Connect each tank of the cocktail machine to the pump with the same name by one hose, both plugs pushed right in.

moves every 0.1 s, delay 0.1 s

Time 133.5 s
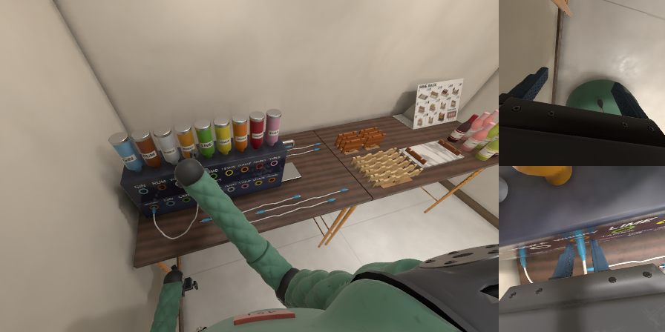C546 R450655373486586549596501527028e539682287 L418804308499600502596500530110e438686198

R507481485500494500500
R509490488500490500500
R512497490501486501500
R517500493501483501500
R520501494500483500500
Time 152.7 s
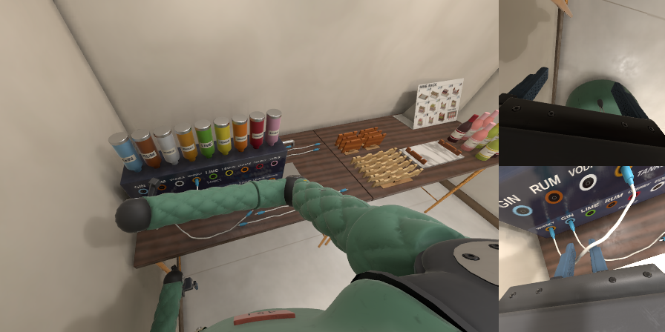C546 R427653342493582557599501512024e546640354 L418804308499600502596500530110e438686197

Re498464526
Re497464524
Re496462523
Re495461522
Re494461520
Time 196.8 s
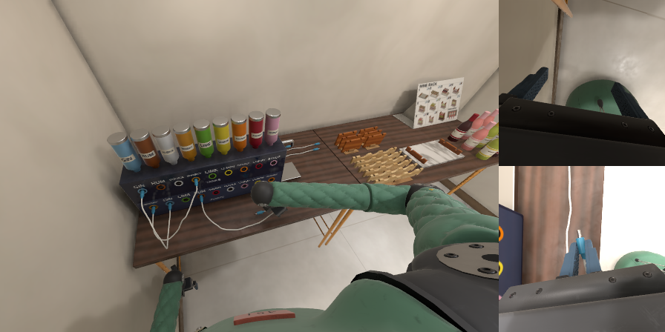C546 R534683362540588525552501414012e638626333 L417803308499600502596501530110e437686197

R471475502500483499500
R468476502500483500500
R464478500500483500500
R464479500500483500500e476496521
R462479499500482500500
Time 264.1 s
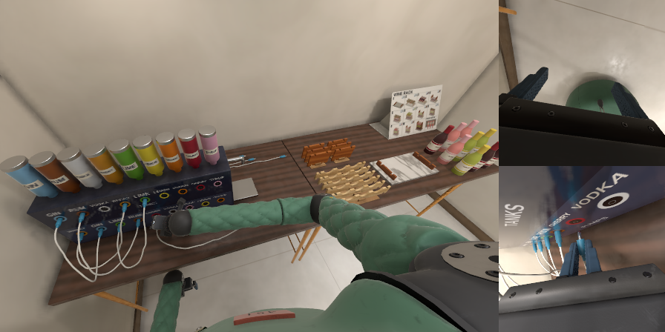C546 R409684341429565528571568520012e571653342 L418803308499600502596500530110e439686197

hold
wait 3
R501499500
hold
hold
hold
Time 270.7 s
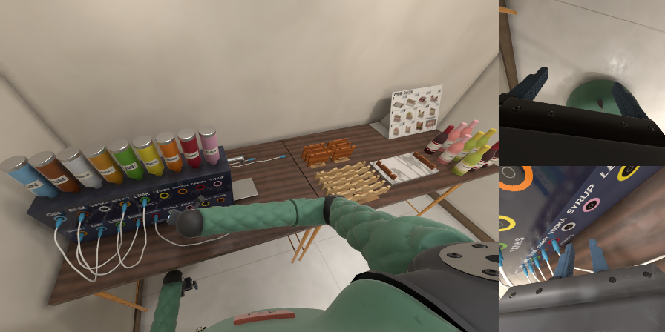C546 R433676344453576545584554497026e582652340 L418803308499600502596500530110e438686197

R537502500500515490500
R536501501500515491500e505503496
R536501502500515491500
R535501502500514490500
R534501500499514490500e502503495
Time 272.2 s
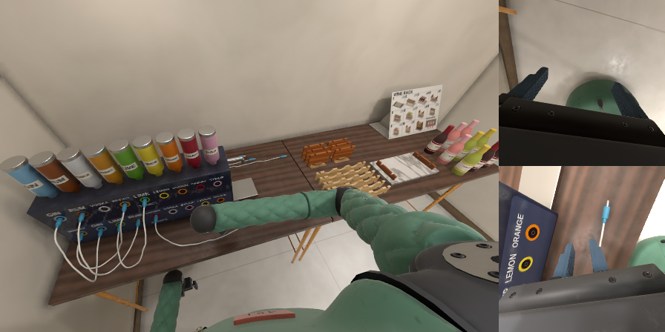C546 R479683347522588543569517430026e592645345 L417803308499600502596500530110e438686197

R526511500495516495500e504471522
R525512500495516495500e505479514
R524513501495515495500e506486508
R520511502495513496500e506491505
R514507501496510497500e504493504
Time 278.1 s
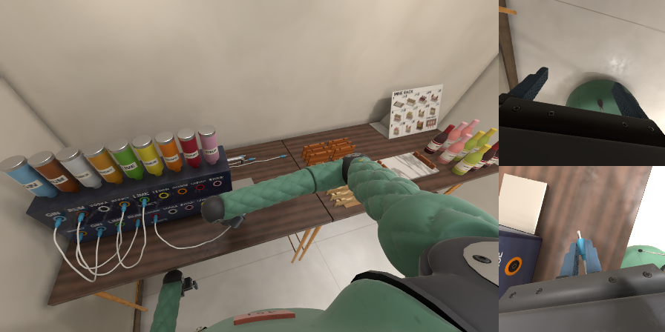C546 R491684351534588534571501429013e596620363 L417802308499600502596501530110e438686196

R483481500500482500500
R482482500500483500500e490483512
R482484499500483500500
R481484499500483501500
R480484500500483501500e491482511
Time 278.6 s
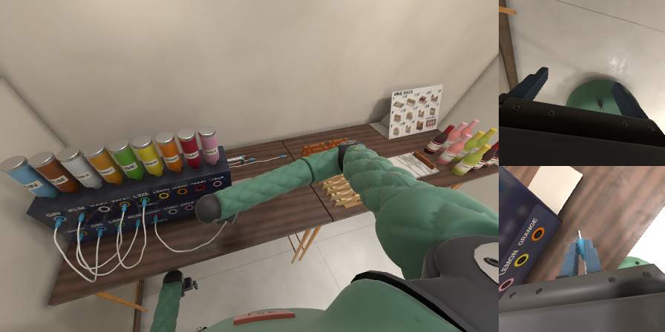C546 R483675350521588543590501455013e590612369 L417803308499600502596500530110e438686196

R480484500500483500500
R479483500500482500500
R479483500500483500500
R479482501500483500500e491480510
R478481502500483500500
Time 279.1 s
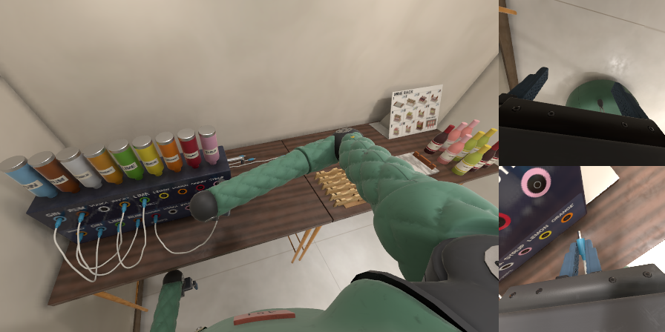C546 R473667350506588548599501486013e585603374 L417803308499600502596500530110e438686196

R476480504500482500500
R475480507500483500500
R476481510500483501500e495477508
R480485509500486501500
R486490506500491500500
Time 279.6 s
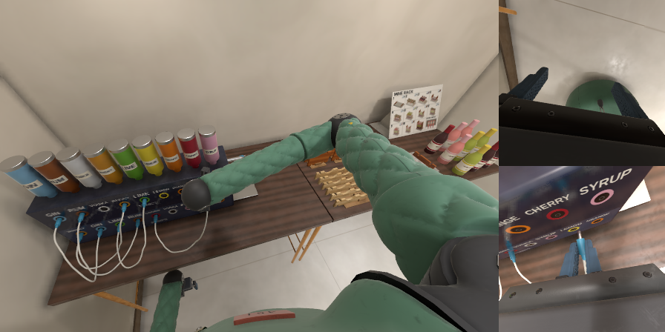C546 R462657353490588547598501518013e581591379 L418802308499600502596500530110e438686196

R492493503500496500500
hold
hold
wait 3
R501499498
hold
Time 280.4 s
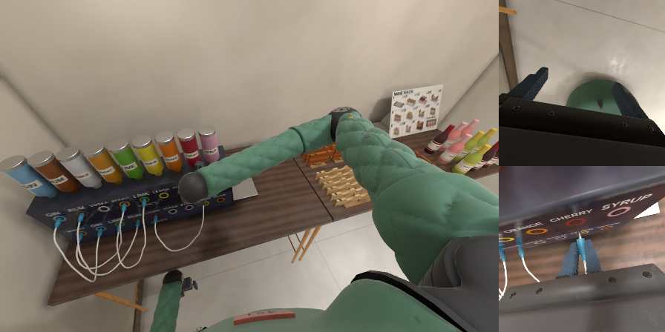C546 R458654355487588546597501526013e580588380 L417802308499600502596500530110e438686196

hold
hold
R499499500500499500500
R497499500
R497499502
R498499503
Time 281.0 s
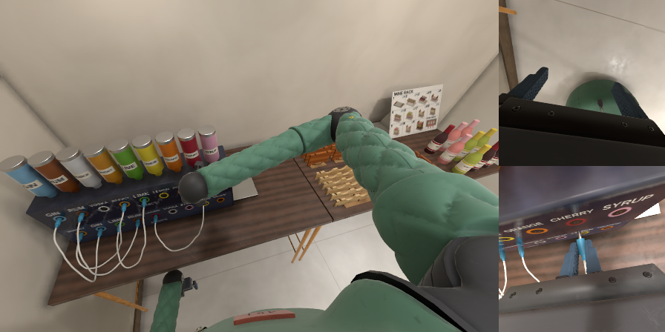C546 R458654356486588546596501527013e580588380 L417802308499600502596500530110e438686196

R498499504
R498498504
R499498503
R499499503
R498499503
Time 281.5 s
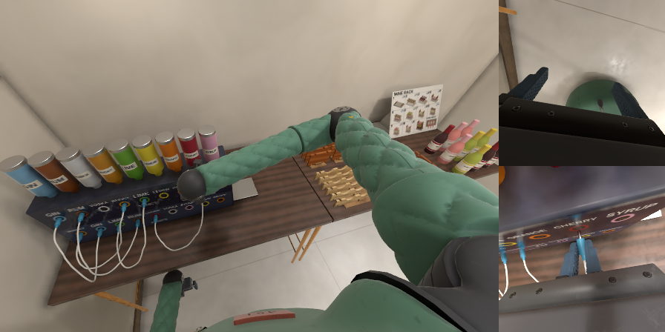C546 R457654358486588546596501527013e579588380 L418802308499600502596500530110e438686196

R498499503
R499499502
R499499503
R498499504
R497500504e499497501
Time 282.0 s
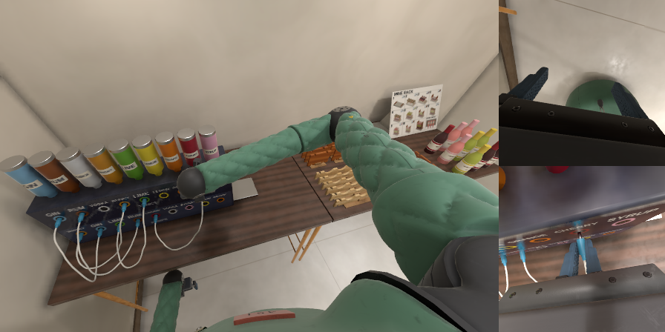C546 R456654360487588546596501527013e579588380 L417802308499600502596500530110e438686196

R498500504
R498500504
R498500504
R497500504500500500500
R497500505
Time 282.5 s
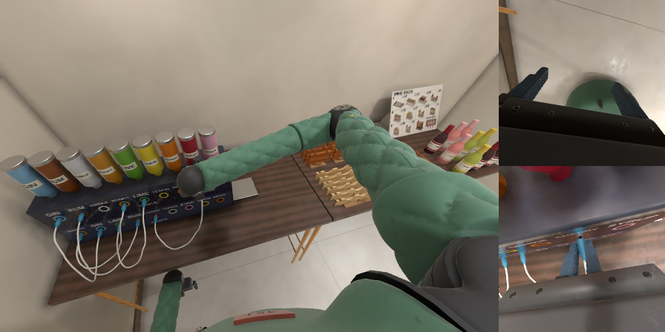C546 R456654361487588546596501527013e579587381 L417802308499600502596500530110e438686197

R497501505
R497501505
R497501505
hold
R500499499500500500500
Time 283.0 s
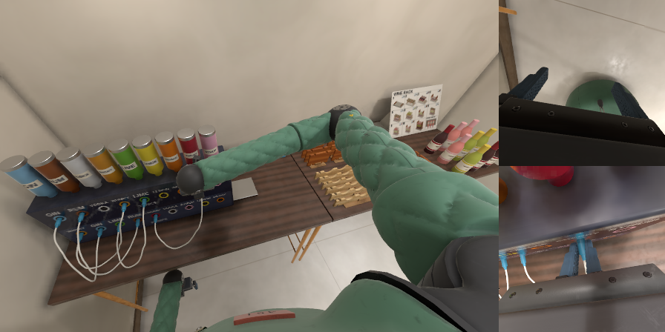C546 R455654363487588545596501526013e579587381 L417802308499600502596500530110e438686197

R499500499
hold
hold
hold
hold
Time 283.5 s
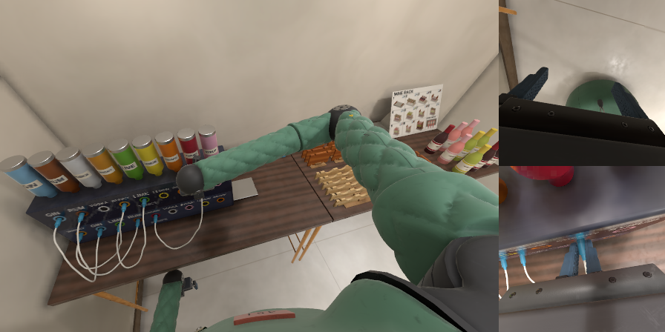C546 R455654362487588546597500526013e579587381 L417802308499600502596500530110e438686196

hold
R499501498
R499501497
R499501497500499501500
hold
hold
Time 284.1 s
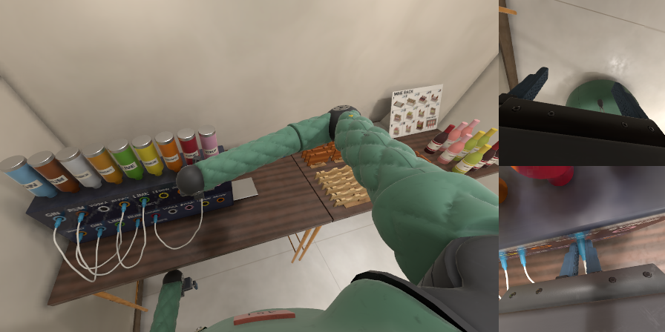C546 R455654362487588546596501526013e579587380 L417802308499600502596500530110e438686196

hold
hold
R499501498499500500514
R499501499499500500513
hold
hold
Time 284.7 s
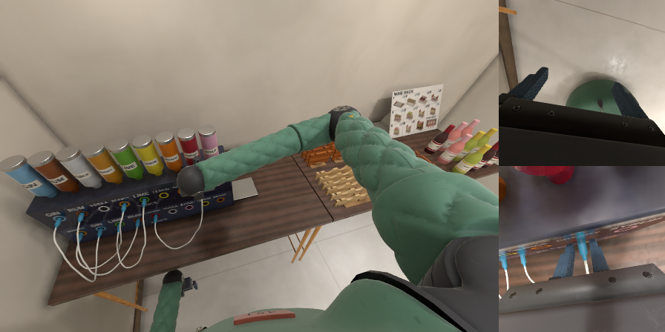C546 R455655362487588546596501526026e579587380 L418802308499600502596500530110e438686196

R500498499
hold
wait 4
R502487493
R504475487
R505470484e499487503
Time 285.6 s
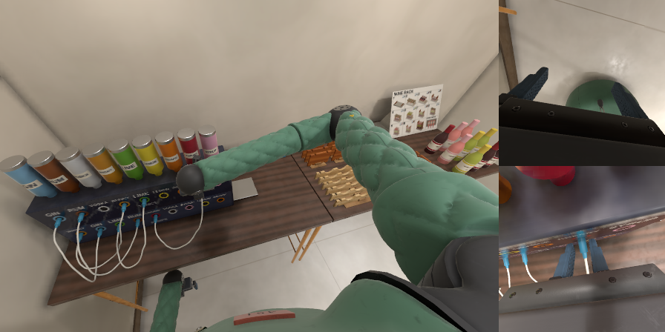C546 R456651360486588546596501527026e579587380 L418802308499600502596500530110e438686196

R506474485
R512483492500502499500
R521491498500504499500
R532494504500504500500e531494496
R541495507500504500500
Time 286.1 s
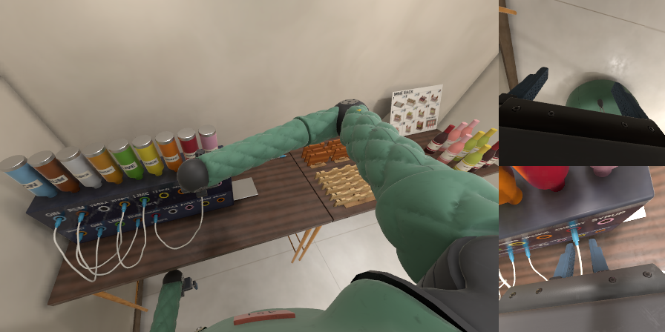C546 R463642356488588546597501523026e583582381 L418802308499600502596500530110e438686196

R549496510500504500500e552492489
R553497509500504500500
R553497510500504500500e558490482
R553498511500504500500
R549498512500504500500e555490477
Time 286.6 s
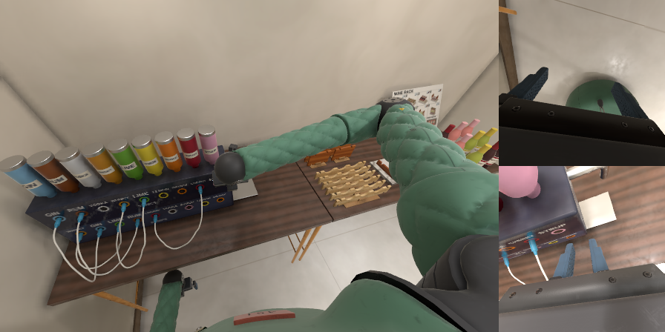C546 R488640362491588547599501516026e610578374 L417802308499600502596501530110e438686196

R547500512500505500500
R542500515501506500500e542492477
R538501517500508499500
R536502522500510499500
R533503526500510500500e527494482
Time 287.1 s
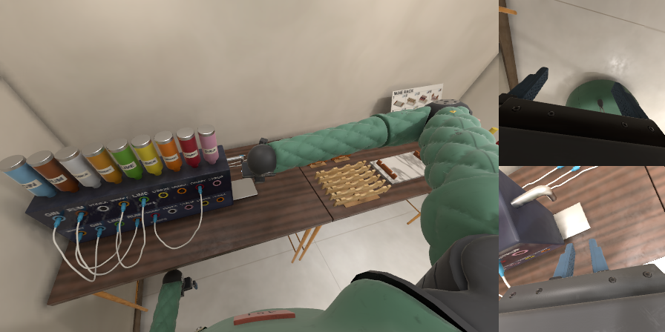C546 R511641371497588547600501505026e635573362 L417801308499600502596501530110e437686196

R532505531500509500500
R531506535500509500500
R529507536500510500500e515496488
R529508538501510499500
R527507538501509499500
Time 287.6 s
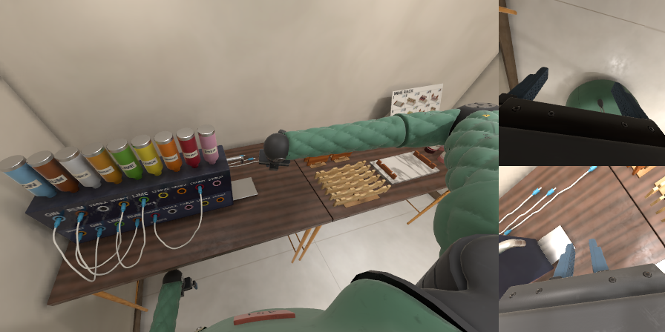C546 R528645389505588547599501487026e647571353 L417802308499600502596501530110e437686196

R526508537500510500500
R523508537500510500500e503499498
R519509534501509500500
R516509532501510500500
R515510529500512500500
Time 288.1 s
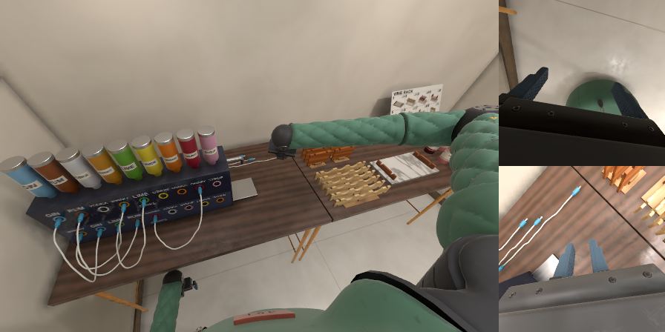C546 R540651409514588546595501469026e650571350 L417802308499600502596501530110e437686196

R513509528500513500500
R514510529501514500500e487504510
R513510528501514500500
R512510528500514500500
R511512528500515499500
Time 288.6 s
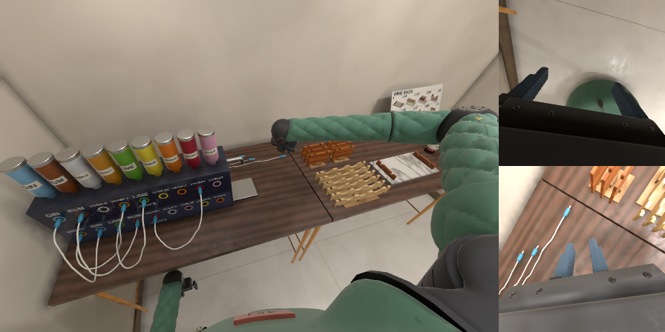C546 R547658426524588541585501447026e645573353 L417803308499600502596501530110e437686196

R509512529501515499500
R507514528501514500500
R506515527500514500500e477510515
R505515526500514500500
R502516526501514500500
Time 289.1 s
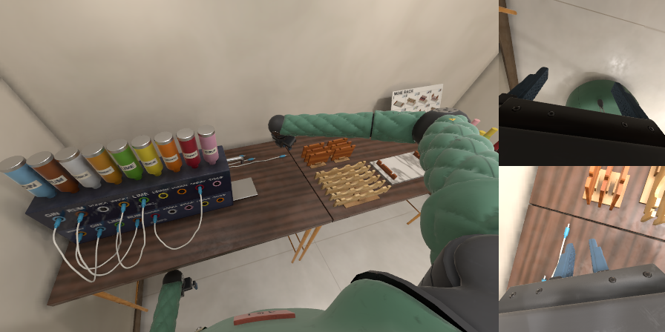C546 R551665442535588532567501426026e636577359 L417802308499600502596501530110e437686196

R501518524501514500500
R499520521500514500500
R498522519500515500500e466516514
R497525516501515499500
R495528514501514499500
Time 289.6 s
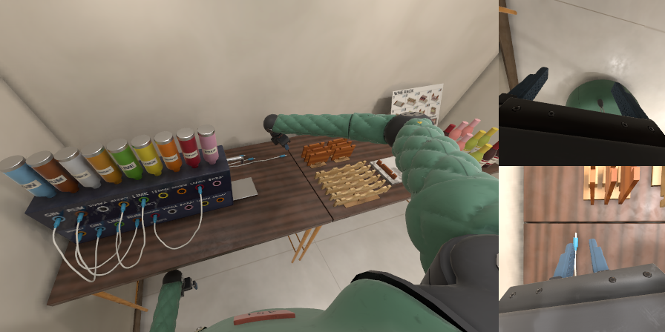C546 R551677456542588522545501411026e622585366 L417802307499600502596501530110e437686195

R494532512500513500500
R495527508500511500500
R496518505501507500500e475513506
R498508501501504500500
R499500499
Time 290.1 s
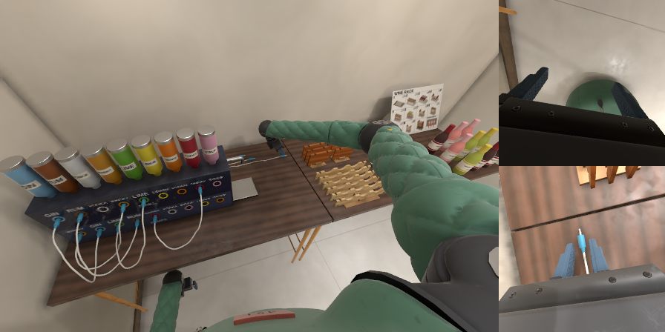C546 R549692461546588513526501404026e608594370 L417802307499600502596501530110e438686195

hold
R499498499
hold
hold
R499497499
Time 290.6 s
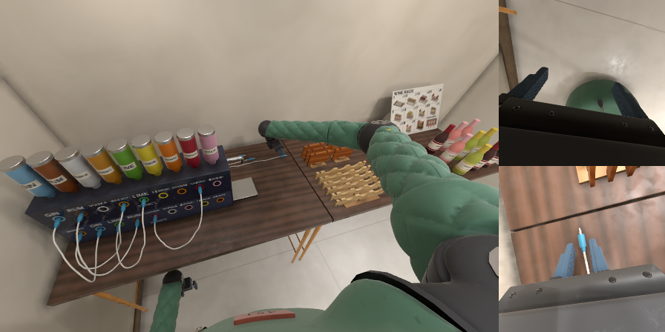C546 R549692462546588513526501403026e607594370 L417802307499600502596501530110e438686195

R498497499
R499497499
hold
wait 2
R500499499
R501500500
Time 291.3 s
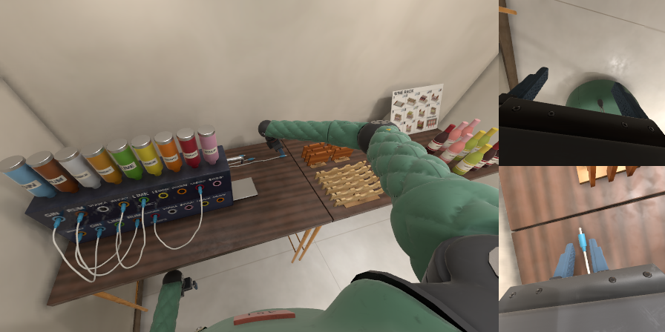C546 R549691462546588513526501403026e607594370 L417802307499600502596501530110e438686195

R503502500
R503502500
R503502500
R503502500
R502502499500501500500
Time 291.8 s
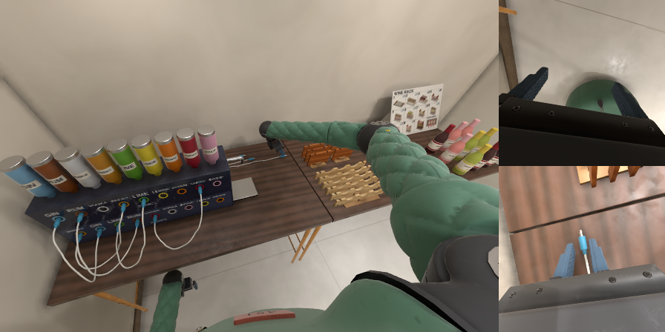C546 R550693462546588513526501403026e607595370 L417802307499600502596501530110e438686195

R502502499
R501503500
R502504500
R501504499
R501504499
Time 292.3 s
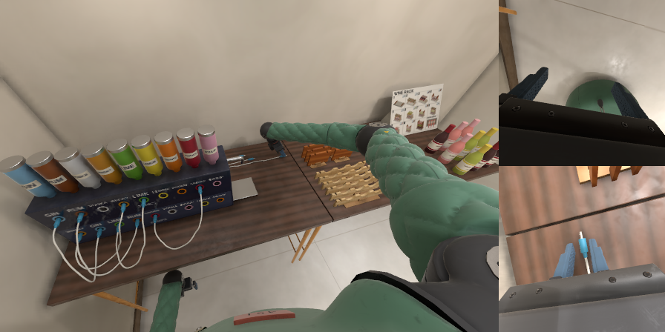C546 R551696463546588512525501403026e606596370 L417802307499600502596501530110e438686195

R500504499
R499504499
R499504499
R499503499
R499503499
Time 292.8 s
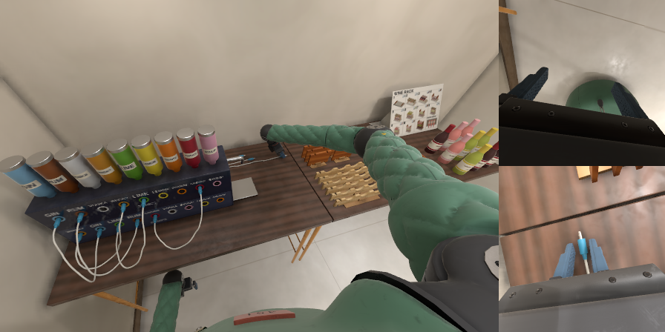C546 R552699463546588512525501403026e605598369 L417802307499600502596501530110e438686195

R499503499
R500501499
R500498499
hold
hold
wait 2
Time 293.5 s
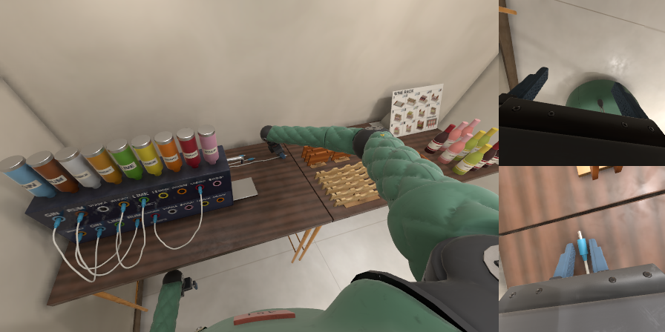C546 R552701463546588512525501403026e604599369 L417802307499600502596501530110e438686195

hold
R499498498500500500474
hold
hold
R499497499
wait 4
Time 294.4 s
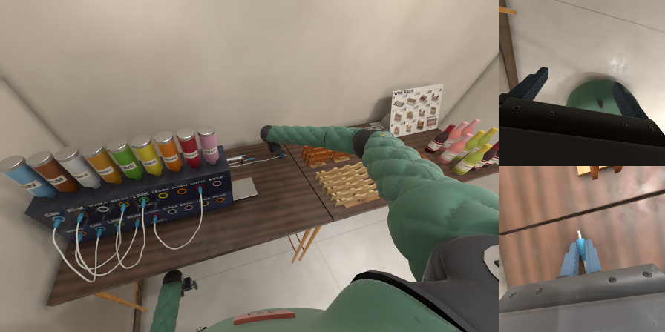C546 R552701463546588512525501403012e604599369 L417802307499600502596501530110e438686195

R501488499
R502476499501499500500
R504465499501497500500
R506458498500496500500e514482501
R506453498500495500500
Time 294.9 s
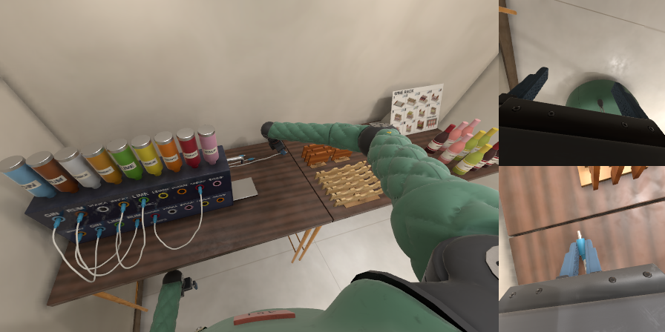C546 R553692463546588514527502404012e609595369 L417802307499600502596501530110e438686195

R505451499500494500500
R506450499499493500500e515477500
R506447499499493499500
R506446499500493499500
R506445500500492500500e515477497
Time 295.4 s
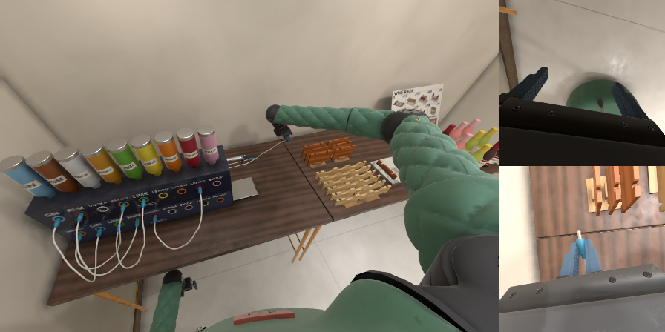C546 R556667463544588519538501408012e621582367 L417802307499600502596501530110e437686195

R506442500500492500500
R506443499500492500500
R505447499500493500500e510479498
R504448500500493500500
R503451499500492500500
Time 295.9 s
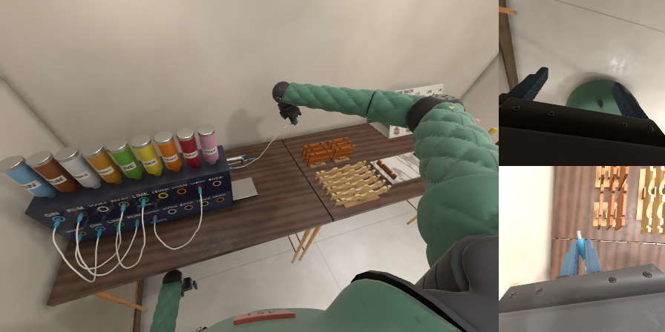C546 R559638462540588526551501414012e631569364 L417802307499600502596501530110e437686195

R504456497500492500500
R504463496500492500500e508485496
R502470496500492500500
R501479496500492499500
R501487495500491499500
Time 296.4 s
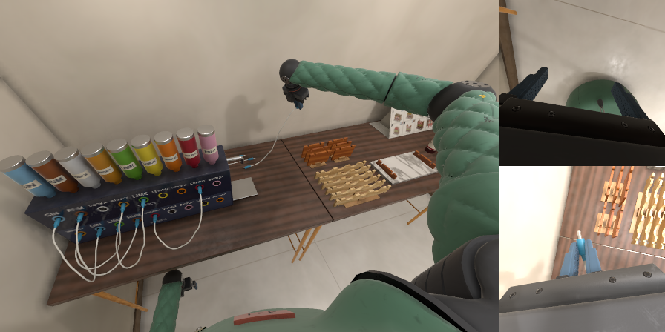C546 R561617461536588532564502423012e638560361 L417802307499600502596501530110e437686195

R500492493500488500500
R499495490500486500500
R499496484500485500500
R498496479500484500500
R497497475500485501500
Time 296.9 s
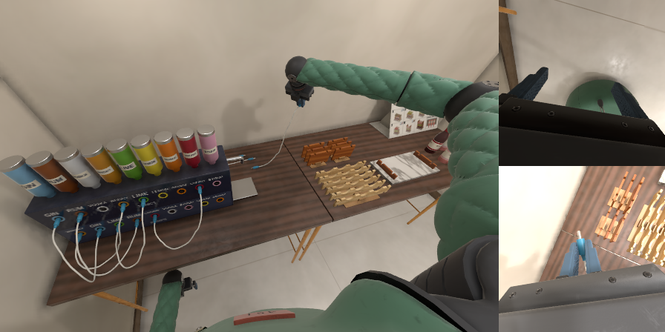C546 R562614456529588539580501439012e645559355 L417802307499600502596501530110e437686195

R496498472499485500500e517498485
R495498470499485500500
R494497469500484500500
R493498468500485500500
R493497467500485500500
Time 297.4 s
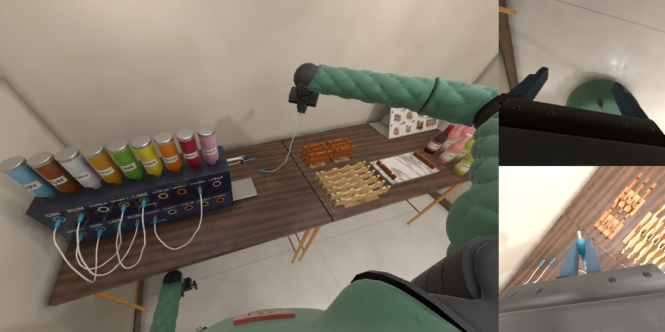C546 R561614441516588545593501465012e656559345 L416803308499600502596500530110e437686196

R492498467500485500500
R491498467500484500500
R488498468499484501500e512498486
R488498470499485501500
R486499472500485500500
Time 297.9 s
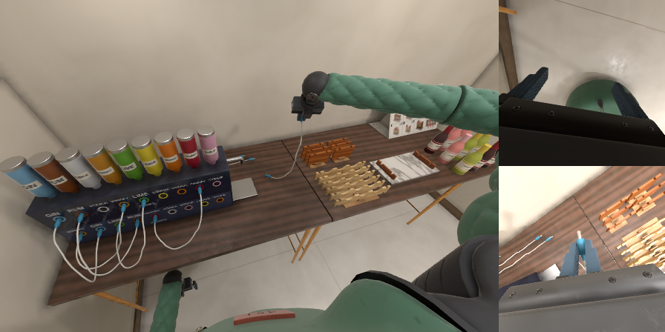C546 R558613424503588548600501492012e664558336 L416802308499600502596500530110e437686196

R485500474500485500500
R479504474500485500500
R474510474500486500500
R467516473500486500500e493504509
R463518474500486500500
